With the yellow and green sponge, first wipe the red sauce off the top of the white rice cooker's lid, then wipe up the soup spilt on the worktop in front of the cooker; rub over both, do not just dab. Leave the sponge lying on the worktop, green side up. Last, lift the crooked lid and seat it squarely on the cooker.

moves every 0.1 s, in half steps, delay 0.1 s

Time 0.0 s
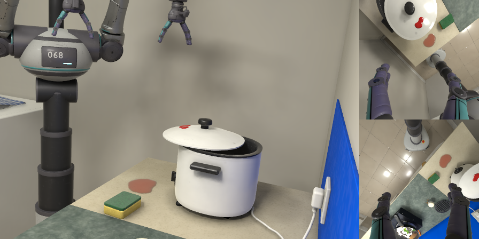C513 R427503499501600500592500539083t500450596i508549597m492549597e376467522 L495501537500600499408500461083t500550596i508451597m492451597e449458567

hold
R500504500 L500504500
R500514500e500514500 L500514500e500514500
R500528500e500530500 L500528500e500530500
R498540500e498540500 L498540500e500540500
R498550500e498542499 L498550500e500542500
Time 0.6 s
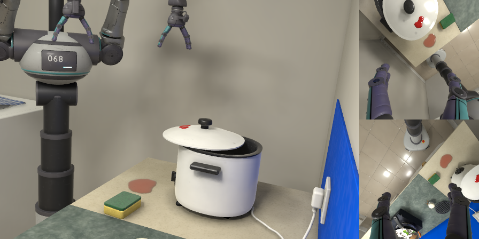C513 R427508499500600500592500539083t500450596i508549597m492549597e376470522 L495506537500600499408500461083t500550596i508451597m492451597e449461567

R500548500e498542500 L500550502e500542500
R500542500e500540500 L500542502e500542500
R500540502e500540500 L500538500e500540500
R499540502e500540500 L500538500e500540500
R498538500e500540500 L500540500e500540500
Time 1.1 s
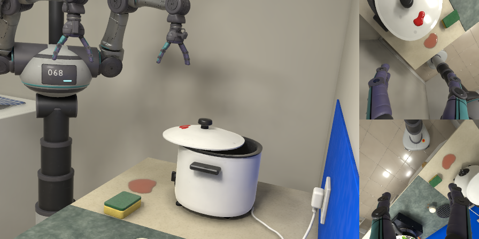C513 R427521500500600500592500539083t500450596i508549597m492549597e376481522 L495518537500600499408500461083t500550596i508451597m492451597e449473567

R500540500e500540500 L500540500e500540500
R500538500e500540500 L498538500e500540500
R500538500e500542500 L498538500e500540500
R500540500e500542500 L500540500e500542500
R500536500e500542502 L500536500e500542500
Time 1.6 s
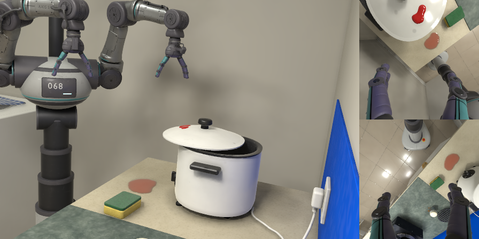C513 R427531500501600500592500539083t500450596i508549597m492549597e376492522 L495529537500600499408500461083t500550596i508451597m492451597e449484567

R500524500e502538501 L500524500e500538500
R498510500e500520502 Le500520500
hold
hold
hold
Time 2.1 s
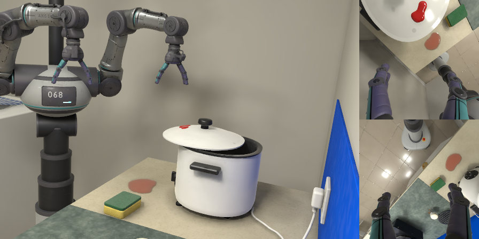C513 R427536499501600500592500539083t500450596i508549597m492549597e376499523 L495533537500600499408500461083t500550596i508451597m492451597e449491567

L500502500
L498502499
L489502488498504500500
L479502476496508501500
L473504468496510499500
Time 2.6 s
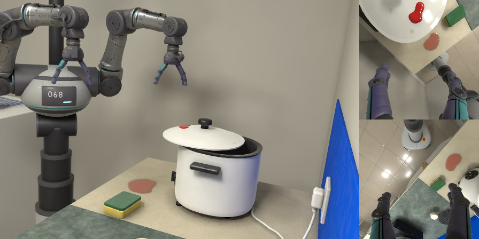C513 R427536499501600500592500539083t500450596i508549597m492549597e376499522 L494534535500600498407499463083t500550596i508451597m492451597e448491567

L468506463496512499500
L464508458494514500500
L461508454492516502500
L461512452492518502500
L462516448492518500500
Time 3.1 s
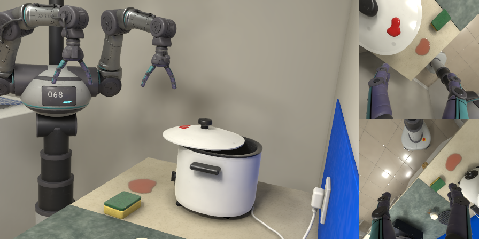C513 R427536499501600500592500539083t500450596i508549597m492549597e376499522 L484536524499600493403497476083t500550596i508451597m492451597e444491564

L465522445492520500500
L467526444492520500500
L471532443490522501500
L474536440490522501500
L475540442490522501500
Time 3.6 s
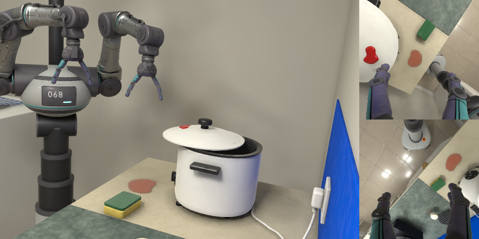C513 R427536499501600500592500539083t500450596i508549597m492549597e376499523 L476543509497599485400496495083t500550596i508451597m492451597e443493558

L473544445490524501500
L478550448490524501500
L485554450490522501500
L490556453490522501500
L491556457490524501500
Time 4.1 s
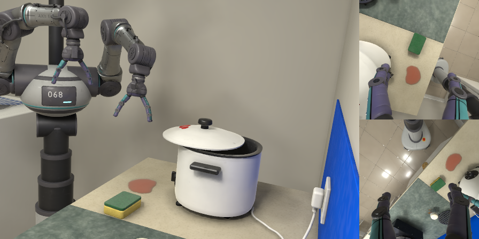C513 R427536499501600500592500539083t500450596i508549597m492549597e376499523 L470557494492597478402496517083t500550596i508451597m492451597e446499550

L492560463490522501500
L493562467489520499500
L495564472490520501500
L498564476492520500500
L499562482492516500500
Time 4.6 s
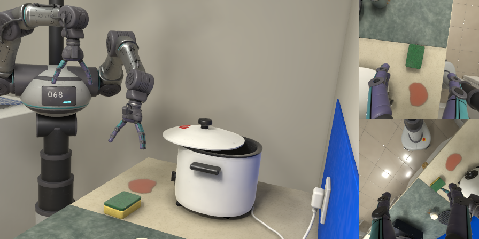C513 R427536499501600500592500539083t500450596i508549597m492549597e376499522 L468574484487595471407498537083t500550596i508451597m492451597e452508542

L498560486494512500500
L497556488496508499500
L500552492
L500544494
L500534494
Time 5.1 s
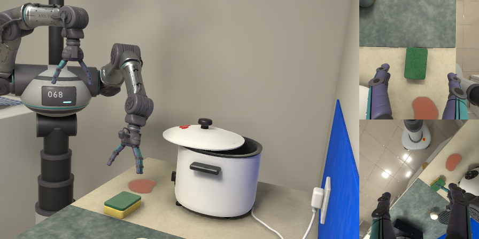C513 R427536499501600500592500539083t500450596i508549597m492549597e376499522 L468589481485594469410500544083t500550596i508451597m492451597e457518537

L499518496
hold
L500500500
hold
Lt500498500i500502500m500502500
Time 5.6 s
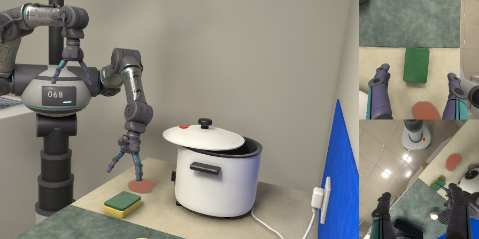C513 R427536499501600500592500539083t500450596i508549597m492549597e376499522 L468593480485594468410500544083t500550596i508451597m492451597e458522536

L500506498t500496501i500503501m500503501
L499514496t500486504i500511503m500511503
L500522494t500499500i500501500m500501500
L502528491t500491502i500507502m500507502
L500534492t500505497i500496498m500496498
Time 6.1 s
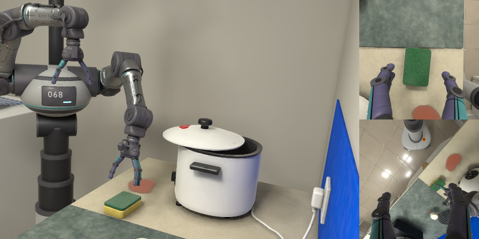C513 R427536499501600500592500539083t500450596i508549597m492549597e376499522 L469596479485594468410500544075t500543598i508457598m492457598e458524535

L498536492500502500500t500497500i500503500m500503500
L499538494t500506498i500496498m500496498
L499540496
L501538498
L500536500
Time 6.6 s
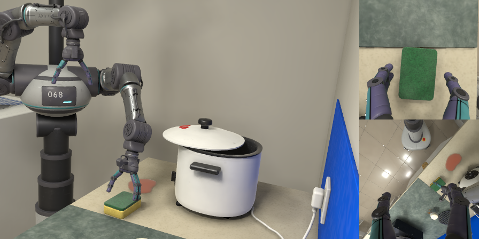C513 R427536499501600500592500539083t500450596i508549597m492549597e376499522 L468607477484594469411500545079t500546597i508455597m492455597e459533532

L500530500
L500524498
L498514499500502500500
hold
hold
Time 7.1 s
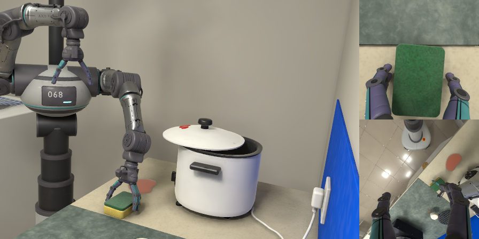C513 R427536499501600500592500539083t500450596i508549597m492549597e376499522 L468613477484594469411500546082t500547596i508454597m492454597e459540531

Lt500498500i500502500m500502500
Lt500495500i500505500m500505500
Lt500491500i500509500m500509500
Lt500490500i500510500m500510500
Lt500491500i500511500m500511500
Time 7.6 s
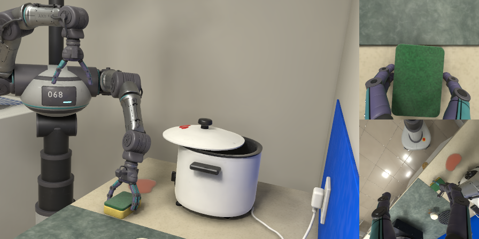C513 R427536499501600500592500539083t500450596i508549597m492549597e376499522 L468613477484594469411500546068t500540596i508461597m492461597e459540531

Lt500493500i500505500m500505500
Lt500494500i500505500m500505500
Lt500498500i500505500m500505500
Lt500486500i500515499m500516499
Lt500474495i500524496m500524496
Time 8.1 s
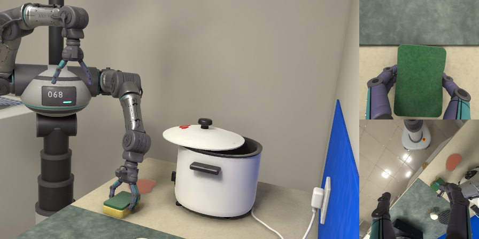C513 R427536499501600500592500539083t500450596i508549597m492549597e376499522 L468613477484594469411500546056t500535596i508468597m492467597e459540531

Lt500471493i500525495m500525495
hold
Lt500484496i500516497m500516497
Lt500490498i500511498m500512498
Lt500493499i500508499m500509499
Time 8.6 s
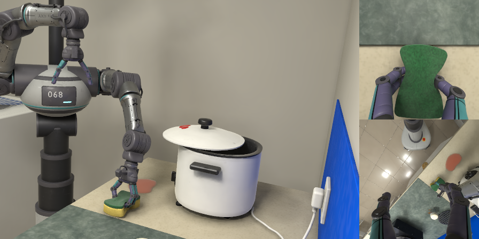C513 R427536499501600500592500539083t500450596i508549597m492549597e376499522 L468613477484594469411500546027t500521595i508483596m492482596e459540531

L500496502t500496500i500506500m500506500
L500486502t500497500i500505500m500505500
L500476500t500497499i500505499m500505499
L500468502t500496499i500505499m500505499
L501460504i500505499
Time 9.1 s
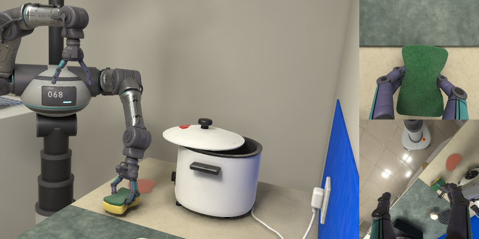C513 R427536499501600500592500539083t500450596i508549597m492549597e376499522 L468609477484594469411500546036t500527596i508481597m492480597e459538531

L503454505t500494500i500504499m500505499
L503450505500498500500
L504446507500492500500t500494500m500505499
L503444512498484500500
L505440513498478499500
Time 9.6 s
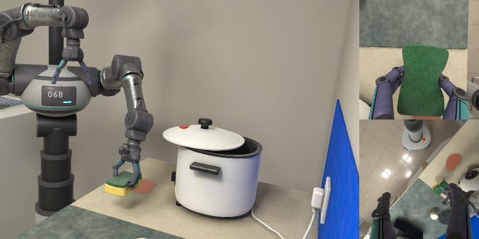C513 R427536499501600500592500539083t500450596i508549597m492549597e376499522 L469596479486594468409500542039t500530596i508479597m492479597e458527534

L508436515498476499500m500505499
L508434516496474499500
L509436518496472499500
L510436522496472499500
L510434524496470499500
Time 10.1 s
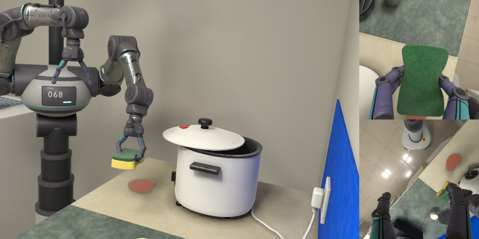C513 R427536499501600500592500539083t500450596i508549597m492549597e376499522 L472579483495592462402502519040t500530596i508479597m492478597e454512540

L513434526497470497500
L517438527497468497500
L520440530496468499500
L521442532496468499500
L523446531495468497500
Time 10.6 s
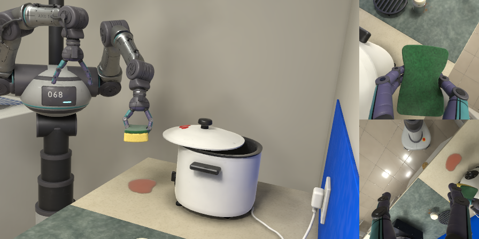C513 R427536499501600500592500539083t500450596i508549597m492549597e376499522 L476562490508591459401504489040t500530596i508479597m492478597e446500548

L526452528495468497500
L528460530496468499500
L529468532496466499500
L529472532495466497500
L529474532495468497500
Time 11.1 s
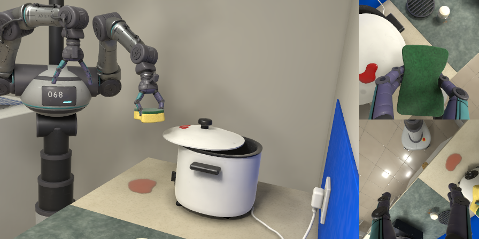C513 R427536499501600500592500539083t500450596i508549597m492549597e376499522 L483551499523589460409505459040t500530596i508479597m492478597e439495554

L528480530496470499500
L528486528496468499500
L527490526497468497500
L527496526497470497500
L525500525496472499500
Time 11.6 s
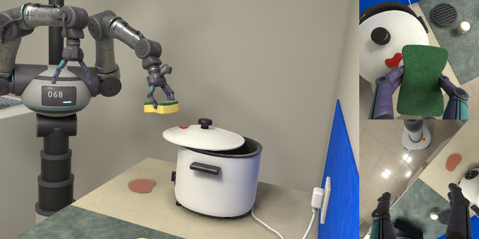C513 R427536499501600500592500539083t500450596i508549597m492549597e376499522 L491547506536586465425504434040t500530596i508479597m492478597e435495555

L524504521496472499500
L523508519495472497500
L520510515497474497500
L518510512498476499500
L517512510496478499500
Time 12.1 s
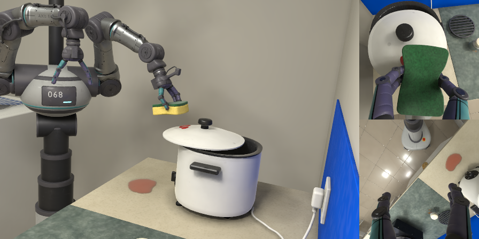C513 R427536499501600500592500539083t500450596i508549597m492549597e376499522 L498549512545585472444502417040t500530596i508479597m492478597e434497552

L515512509496480499500
L512514507498480499500e504508491
L510514506498484499500
L507514504498488500500
L507512502500492500500
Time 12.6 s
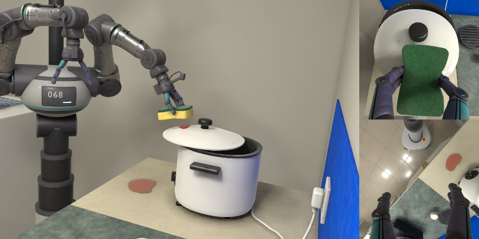C513 R427536499501600500592500539083t500450596i508549597m492549597e376500523 L501553513550583478460500409040t500530596i508479597m492478597e434499549

L504510501e510500499
L502506500
hold
hold
L503502505
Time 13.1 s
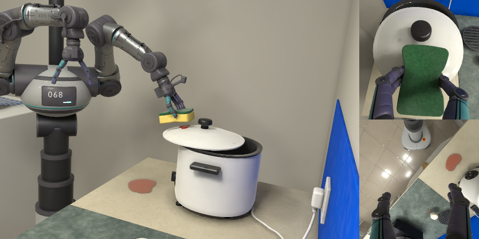C513 R427536499501600500592500539083t500450596i508549597m492549597e376499523 L502554513551583479462500408040t500530596i508479597m492478597e436499548

L508504508
L511506512
L511508512
L509510510
L508514508
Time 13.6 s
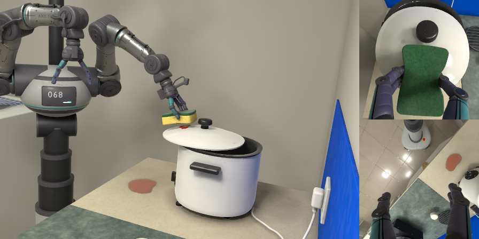C513 R427536499501600500592500539083t500450596i508549597m492549597e376499523 L505556516551583479462500408040t500530596i508479597m492478597e438499549

L508514506
L505512505
L503510503
L502508500
L499506496
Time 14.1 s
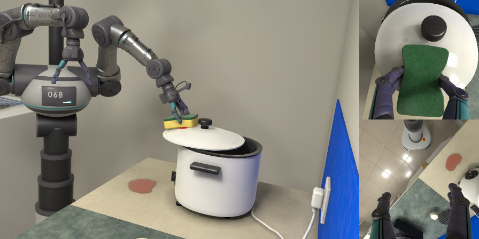C513 R427536499501600500592500539083t500450596i508549597m492549597e376499523 L506560517551583479462500408040t500530596i508479597m492478597e441499549

L496504491
L494502485
L491500480
L490500478
L490500478
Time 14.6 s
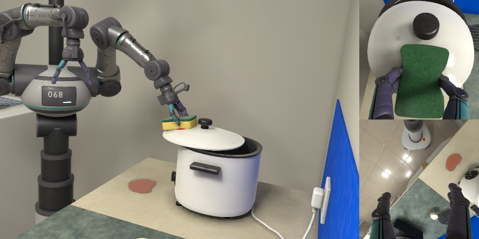C513 R427536499501600500592500539083t500450596i508549597m492549597e376499523 L505560513551583479462500408040t500530596i508478597m492478597e440501547

L494500483
L495500489
L499500494
hold
hold
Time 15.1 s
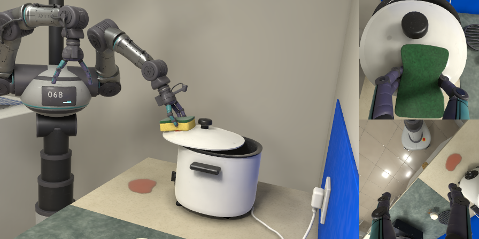C513 R427536499501600500592500539083t500450596i508549597m492549597e376499523 L503560510551583479462500408040t500530596i508478597m492478597e438503545

hold
hold
hold
hold
hold
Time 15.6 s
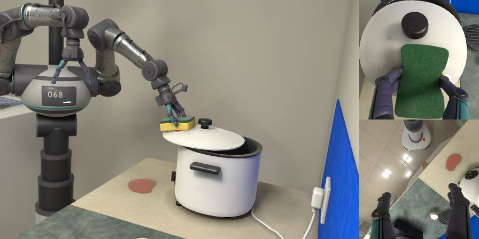C513 R427536499501600500592500539083t500450596i508549597m492549597e376499523 L503560510551583479462500408040t500530596i508478597m492478597e438503545

hold
hold
hold
hold
hold
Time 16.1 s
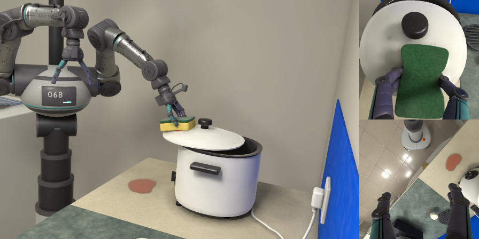C513 R427536499501600500592500539083t500450596i508549597m492549597e376499523 L503560510551583479462500408040t500530596i508478597m492478597e438503545

hold
hold
hold
hold
hold
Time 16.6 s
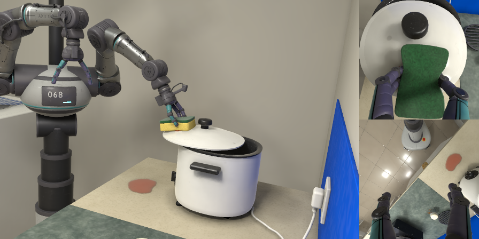C513 R427536499501600500592500539083t500450596i508549597m492549597e376499523 L503560510551583479462500408040t500530596i508478597m492478597e438503545

hold
hold
hold
hold
hold
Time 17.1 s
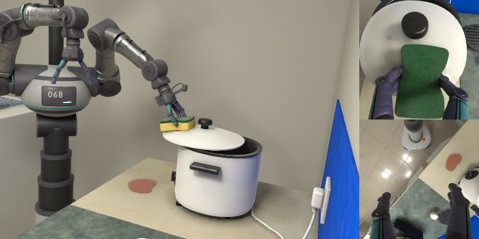C513 R427536499501600500592500539083t500450596i508549597m492549597e376499523 L503560510551583479462500408040t500530596i508478597m492478597e438503545

hold
hold
hold
hold
L500500502502500500500
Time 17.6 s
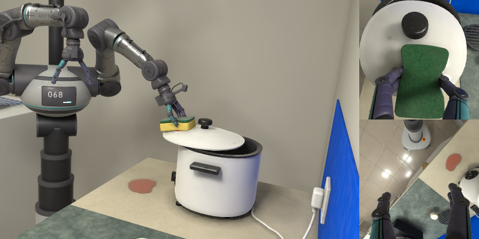C513 R427536499501600500592500539083t500450596i508549597m492549597e376499523 L503560510551583479462500408040t500530596i508478597m492478597e438503545

L504500507
L508500516
L513500528498500500500
L515502533492502502500
L513504536489504505500
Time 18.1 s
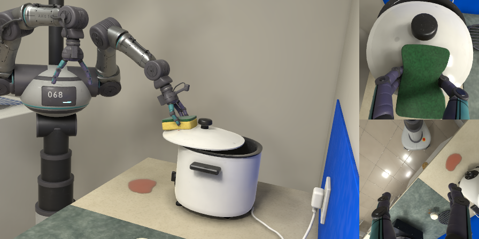C513 R427536499501600500592500539083t500450596i508549597m492549597e376499522 L505560514551583479462500408041t500530596i508478597m492478597e440501546

L513504536489502505500
L513504534489502505500
L510504524491502504500
L508504515
L504502507498500500500
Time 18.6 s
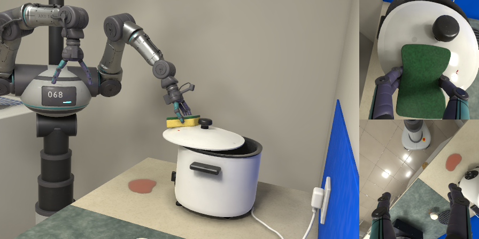C513 R427536500501600500592500539083t500450596i508549597m492549597e376499522 L508561522547583469460489409041t500530596i508479597m492478597e448495557

hold
hold
hold
hold
hold
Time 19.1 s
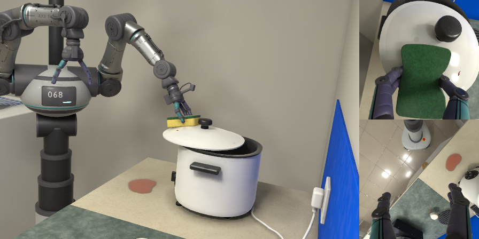C513 R427536499501600500592500539083t500450596i508549597m492549597e376499523 L509561523547583469460488409041t500530596i508479597m492478597e449495559

hold
hold
hold
hold
hold
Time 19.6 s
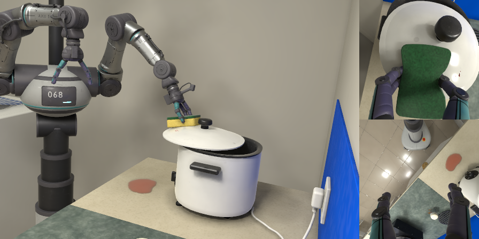C513 R427536499501600500592500539083t500450596i508549597m492549597e376499523 L509561523547583469460488409041t500530596i508479597m492478597e449495559

hold
hold
hold
hold
hold
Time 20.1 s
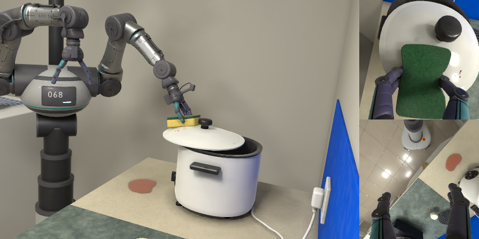C513 R427536499501600500592500539083t500450596i508549597m492549597e376499523 L509561523547583469460488409041t500530596i508479597m492478597e449495559

hold
L499500496502500500500
L496498491504500499500
L494498483507498496500
L489498474509498496500
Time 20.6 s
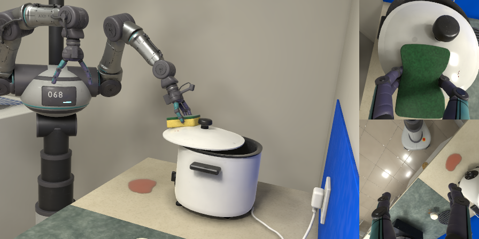C513 R427536500501600500592500539083t500450596i508549597m492549597e376499523 L508561522547583471460491409041t500530596i508478597m492478597e448495557

R500500500 L483496467511498493500
L480498462515496492500
L479500458516496492500
L478502456516496492500
L478504456515496492500e472536464
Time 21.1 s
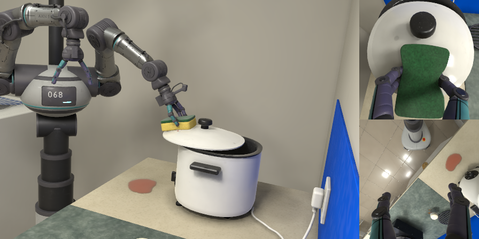C513 R427536500501600500592500539083t500450596i508549597m492549597e376499523 L503560512554583483463505407041t500530596i508478597m492478597e437502545

L481504457515496492500e483530473
L484504463513496493500e493524479
L488504470511498493500e500518485
L493504479507498496500e502512491
L495504487506498499500e503508495
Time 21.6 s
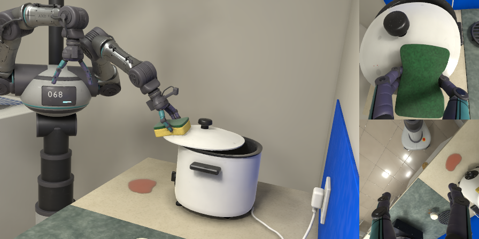C513 R427536500501600500592500539083t500450596i508549597m492549597e376499523 L499561502560580494466519408041t500530596i508478597m492478597e433510538

Le501504498
hold
hold
hold
hold
